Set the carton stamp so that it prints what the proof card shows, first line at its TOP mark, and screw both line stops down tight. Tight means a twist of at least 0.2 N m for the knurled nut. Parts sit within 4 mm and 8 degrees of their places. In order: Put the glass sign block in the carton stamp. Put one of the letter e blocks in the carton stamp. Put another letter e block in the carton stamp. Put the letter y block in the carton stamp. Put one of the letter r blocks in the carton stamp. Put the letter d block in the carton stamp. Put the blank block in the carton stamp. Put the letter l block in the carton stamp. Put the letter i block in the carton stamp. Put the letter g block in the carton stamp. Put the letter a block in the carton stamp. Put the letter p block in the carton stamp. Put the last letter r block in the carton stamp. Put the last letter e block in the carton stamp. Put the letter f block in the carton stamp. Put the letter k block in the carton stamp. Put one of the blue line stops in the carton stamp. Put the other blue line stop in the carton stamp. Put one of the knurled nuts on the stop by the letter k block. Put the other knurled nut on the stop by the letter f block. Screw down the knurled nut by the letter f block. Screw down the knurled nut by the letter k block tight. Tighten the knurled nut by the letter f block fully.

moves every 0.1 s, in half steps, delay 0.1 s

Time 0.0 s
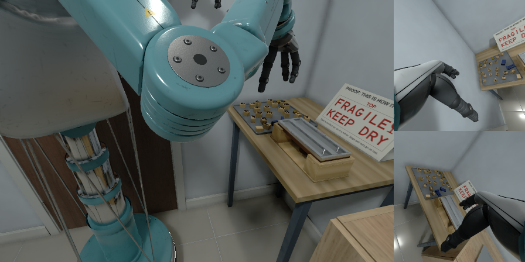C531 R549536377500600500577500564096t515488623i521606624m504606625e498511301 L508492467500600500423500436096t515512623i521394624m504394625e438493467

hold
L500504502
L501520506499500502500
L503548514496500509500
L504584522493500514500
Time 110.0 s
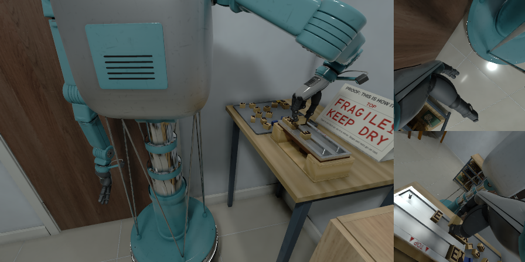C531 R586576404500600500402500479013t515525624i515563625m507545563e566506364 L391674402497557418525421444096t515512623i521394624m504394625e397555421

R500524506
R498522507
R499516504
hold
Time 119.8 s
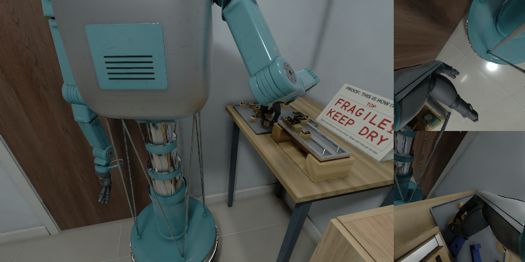C531 R572596441500600500436500577012t515527624i515564625m507544566e546534372 L391674402497557418525421444096t515512623i521394624m504394625e397555420

R502406500500498500500m500501498
R510426491500490500500
R521458478500476502500
R529482470500466502500
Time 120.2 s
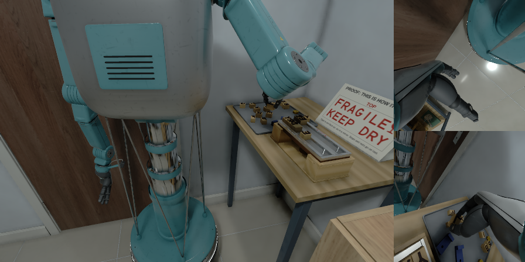C531 R573578441500600500434501575013t515527624i515564625m507545563e550527368 L391674402497557418525421444096t515512623i521394624m504394625e397555420

R530494465500464500500
R528500464500464500500
R528500464500464500500
R530500463500464500500
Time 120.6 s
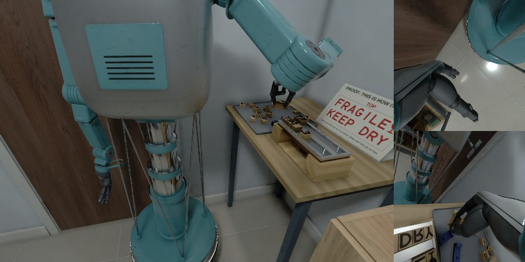C531 R579575433500600500417500556013t515527624i515564625m507545563e558522368 L391674402497557418525421444096t515512623i521394624m504394625e397555420

R528500464500464500500
R528500464500464500500
R528500464498466499500
R528500464498466499500
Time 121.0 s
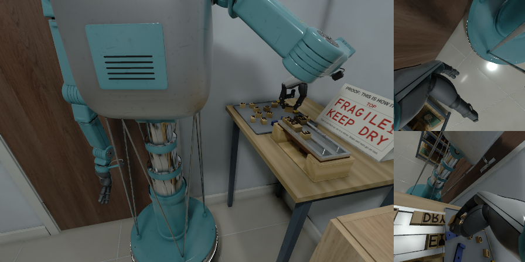C531 R585575426499600501405499532013t515527624i515564625m507545563e564518369 L391674402497557418525421444096t515512623i521394624m504394625e397555420

R528498464500464498500
R528498464500464500500
R528498464500464500500
R526500466498466499500
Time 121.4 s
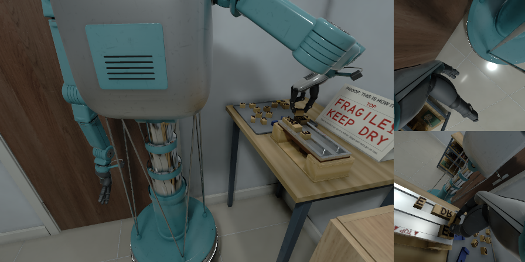C531 R591575418500600501400500506013t515527624i515564625m507545563e569514371 L391674402497557418525421444096t515512623i521394624m504394625e397555420

R524502471498470499500
R517504479500476500500
R512510489500484500500
R506516499500492498500
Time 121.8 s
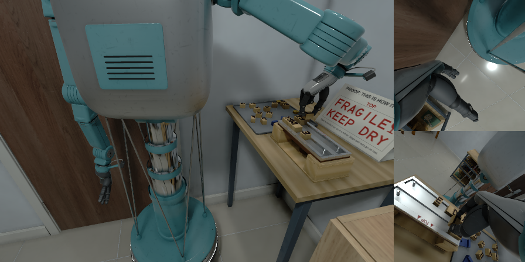C531 R596575412500600500401500484013t515527624i515564625m507545563e572510372 L391674402497557418525421444096t515512623i521394624m504394625e397555420

R501520506
R500522506
R499522504
R499516504
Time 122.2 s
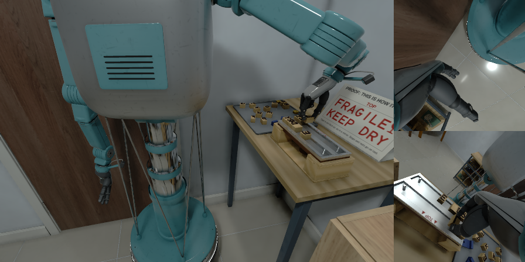C531 R596580412500600500402501480013t515527624i515564625m507545563e573511373 L391674402497557418525421444096t515512623i521394624m504394625e397555420

hold
hold
R500500500
hold
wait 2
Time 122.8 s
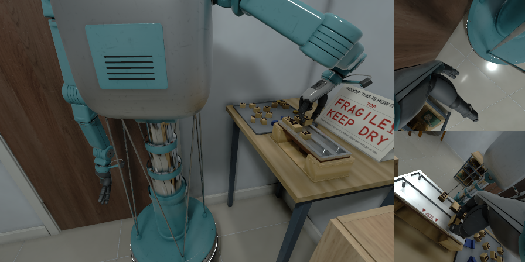C531 R596582413501600500402501480013t515527624i515564625m507545563e573512374 L391674402497557418525421444096t515512623i521394624m504394625e397555420

R498502500
R500506500
R500510500
R500510502
R500508502
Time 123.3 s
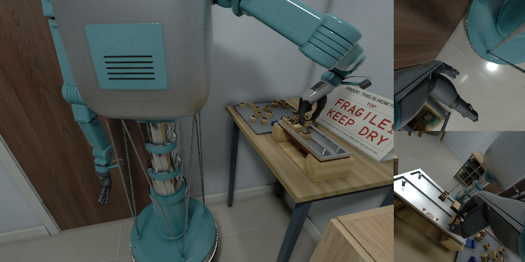C531 R596583413501600500402501481013t515527624i515564625m507545563e573513374 L391674402497557418525421444096t515512623i521394624m504394625e397555420

R500506502
hold
R500500502
R499500504
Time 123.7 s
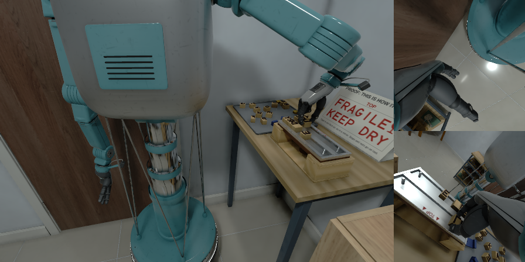C531 R596584413501600500402501481013t515527624i515564625m507545563e573513375 L391674402497557418525421444096t515512623i521394624m504394625e397555420

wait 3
Rt500507498i501493498
Rt500499500i500499500
Ri500501500
Rt500499500i500502500
Rt500498500i500502500
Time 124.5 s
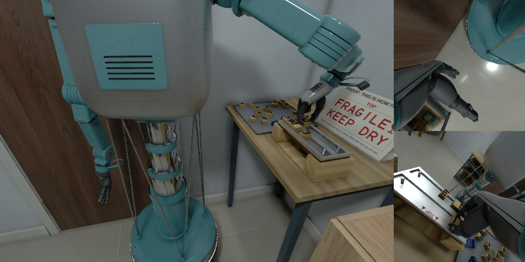C531 R596584413501600500402501480015t515525624i515566626m507545563e574513375 L391674402497557418525421444096t515512623i521394624m504394625e397555420

Rt500497500i500503500
Rt500496500i500503500
Rt500499500i500503500m500499503
Rm500499506
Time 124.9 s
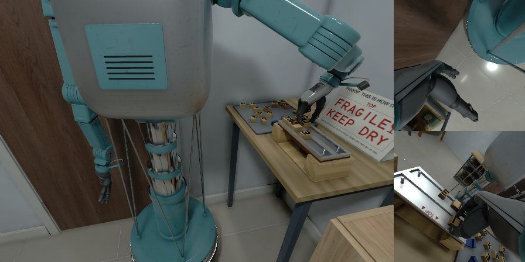C531 R596584414501600500402501481020t515522624i515569626m507545563e574513375 L391674402497557418525421444096t515512623i521394624m504394625e397555420

hold
Rm500500506
Rm499500506
Rm500500502
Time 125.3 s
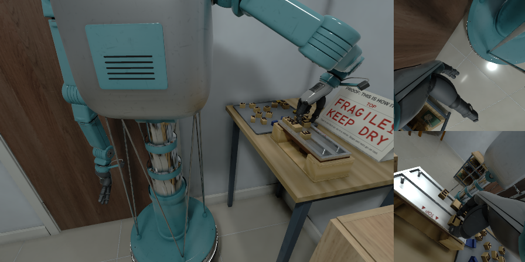C531 R596584414501600500402501481019t515523624i515571626m507544570e574513375 L391674402497557418525421444096t515512623i521394624m504394625e397555420

Rm500500502
Rm500500502
R500496500
R500486500
R500476498
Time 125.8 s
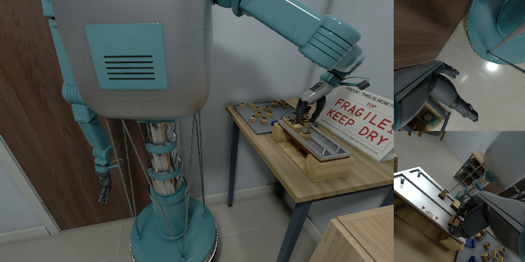C531 R596583414501600500402501480019t515523624i515571626m506543573e574513375 L391674402497557418525421444096t515512623i521394624m504394625e397555420

R500470498m500500501
R500468508
R501468520500502500500
R502476522500504500500
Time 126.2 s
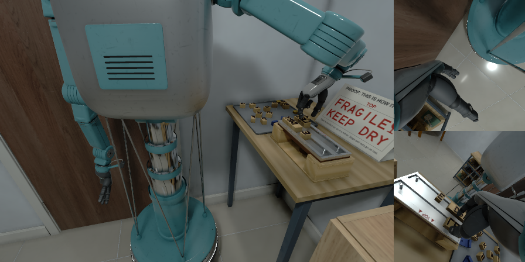C531 R596577414501600500402501481019t515523624i515571626m506543574e574511374 L391674401497557418525421444096t515512623i521394624m504394625e397555420

hold
hold
R500500500
hold
R502500522500504500500t500498500i500502500
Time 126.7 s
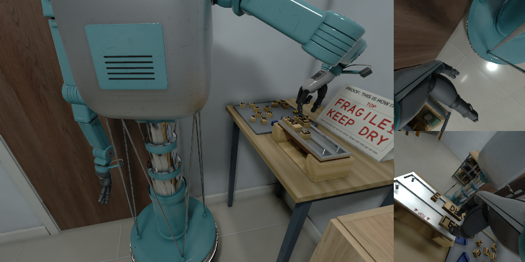C531 R596575417501600500402501482019t515523624i515571626m506543574e574511375 L391674402497557418525421444096t515512623i521394624m504394625e397555420

R503500559500510500500
R502504588500514500500
R501506599500516502500
R499510599500516502500e536502561
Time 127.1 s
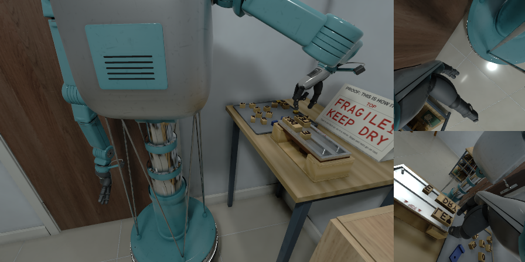C531 R596575427501600500401501488022t515521624i515573626m506543574e578513381 L391674401497557418525421444096t515512623i521394624m504394625e397555420

R498514596500514500500e539490562
R499518593500514500500 Le499500496
R499522593502516500500
R501528593502516500500
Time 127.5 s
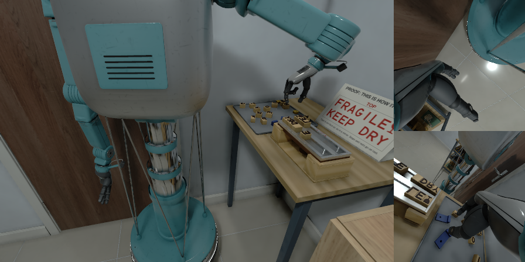C531 R596578448500600499400500499022t515521624i515573626m506543574e586513395 L391674402497557418525421444096t515512623i521394624m504394625e397555421

R501532593502516500500
R503532592502516500500
R503530592502514500500
R503528592502514500500
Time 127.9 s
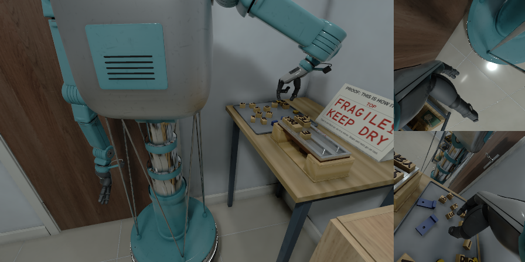C531 R596585468500600499401500511022t515521624i515573626m506543574e588518411 L391674402497557418525421444096t515512623i521394624m504394625e397555420

R502530595502516500500
R500530589502514500500
R500526579500512498500
R500526558500510498500
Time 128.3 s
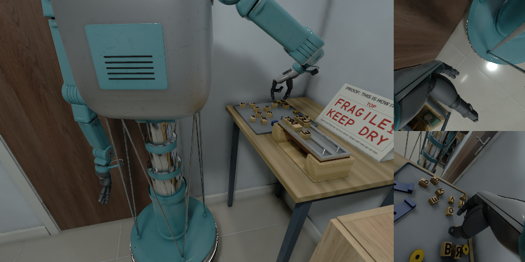C531 R597591487499600500402499522022t515521624i515573626m506543574e584523430 L391674402497557418525421444096t515512623i521394624m504394625e397555420

R500528533
R502522514
R501510504
hold
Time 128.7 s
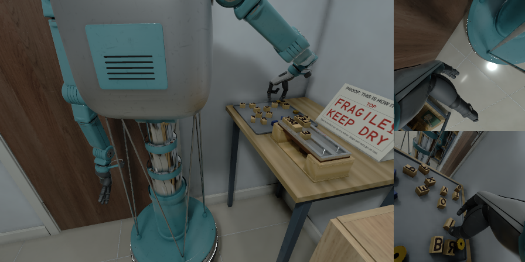C531 R597596495500600499403500526022t515521624i515573626m506543574e580524442 L391674402497557418525421444096t515512623i521394624m504394625e397555420

hold
hold
R502508500
R502516500
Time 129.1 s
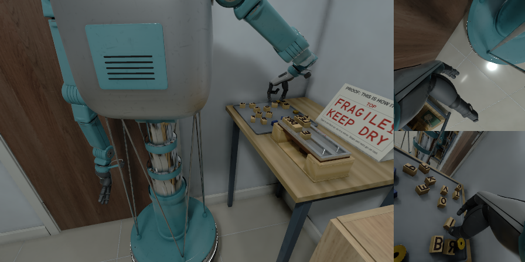C531 R597597496500600499403500526022t515521624i515573626m506543574e580525442 L391674402497557418525421444096t515512623i521394624m504394625e397555420

R500520500
R502520501
R502518500
R500514500
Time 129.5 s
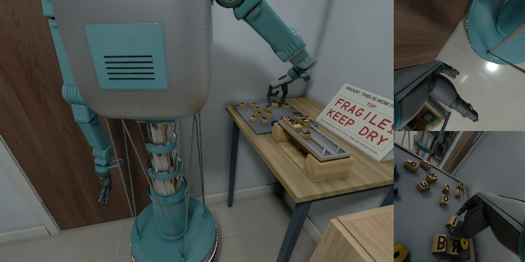C531 R597600495500600499403500526022t515521624i515573626m506543574e579525446 L391674402497557418525421444096t515512623i521394624m504394625e397555420

R500510500
hold
R500502500
hold
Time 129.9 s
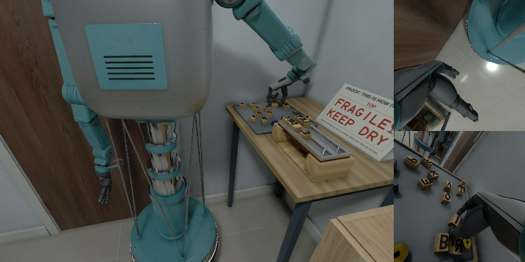C531 R597603495500600500403500526022t515521624i515573626m506543574e578524448 L391674402497557418525421444096t515512623i521394624m504394625e397555420

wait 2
Rt500505500i500494500
hold
Rt500505500i500494500
Rt500504500i500494500
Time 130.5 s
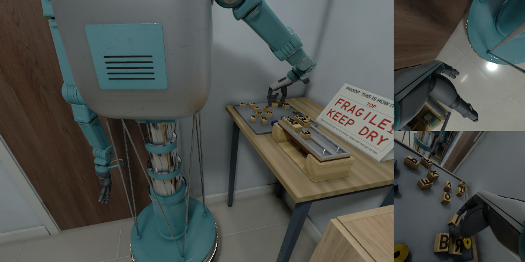C531 R597603496500600499403500526016t515525624i515568626m506543574e578524448 L391674402497557418525421444096t515512623i521394624m504394625e397555420

Rt500504500i500494500
Rt500501500i500497499
Rt501506499i501493498m500500498
Rt501511497i502489496m500500497
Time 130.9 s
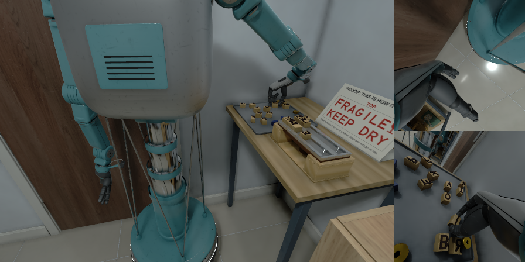C531 R597603496500600499403500526014t515525625i515566626m506543574e578524448 L391674402497557418525421444096t515512623i521394624m504394625e397555420

Rt501514496i502487496
Rt501515496i502487496m500500497
Rm500500497
Rm500500497
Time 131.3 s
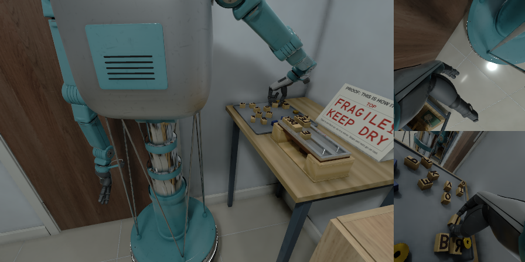C531 R597603495500600499403500526012t515527624i515564625m506543571e578524448 L391674402497557418525421444096t515512623i521394624m504394625e397555420

Rt502513497m500500497
R500490500
R500470502t502514497m500500497
R501452489
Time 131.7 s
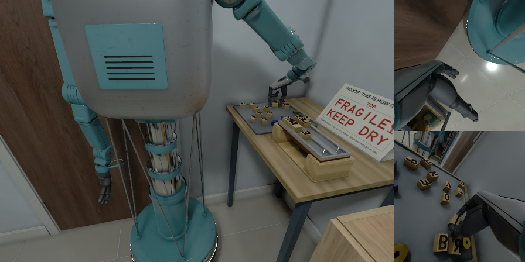C531 R597601496500600499403500526012t515527624i515564625m507544568e578525448 L391674402497557418525421444096t515512623i521394624m504394625e397555420

R498442469502496500500t501514496m500500497
R496444445500492500500
R496456427500488502500
R499468416500488502500t501513497m500501498
